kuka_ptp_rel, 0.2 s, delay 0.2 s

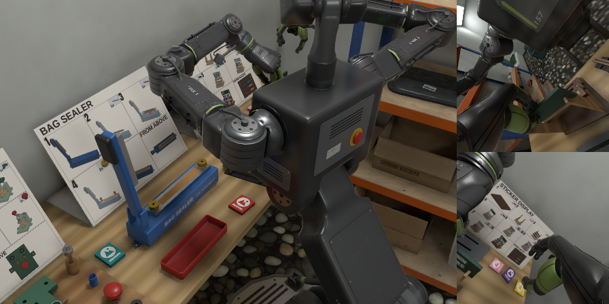R joints 40 104 -21 133 85 -52 28, 397 -340 276, 24 -4 -97, 94 26 22, 45, tips 15 17 124, 24 77 125, 6 76 125, -10 40 66, -21 39 59. L joints 95 -3 -86 76 137 -75 -99, 329 -185 216, 0 -39 -92, 97 22 -9, 1, tips 15 -37 124, 24 -52 125, 6 -54 125, -10 -43 56, -22 -41 51. Torso joints 381. Base. Camera -557 805 946, 59 -54 -60, -67 -74 0

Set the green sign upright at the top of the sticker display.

R: GRIP(44.4)
L: PTP_REL {A1 -0.82, A2 0.15, A3 -0.29, A4 0.31, A5 -0.65, A6 0.39, A7 -0.24}
L: GRIP(0.0)
